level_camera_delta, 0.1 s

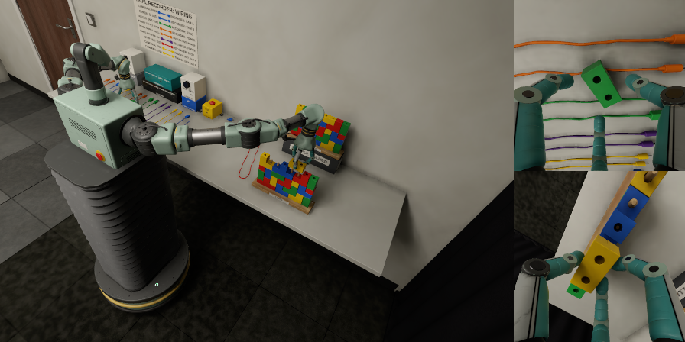R 269 840 951, -8 99 -15, 52 17 84, 35, tips 0 -31 146, 17 15 144, -17 15 144. L -706 1018 1651, 0 100 5, 6 -5 100, 78, tips 0 47 147, 40 -23 147, -41 -23 147. Base. Camera 1069, 7 69 72, 100 -10 0

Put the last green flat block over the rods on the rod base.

R500501501501500500485t500513496i496493497m504493497 L500504500500500500498t500497500i498501500m502501500 B500500500
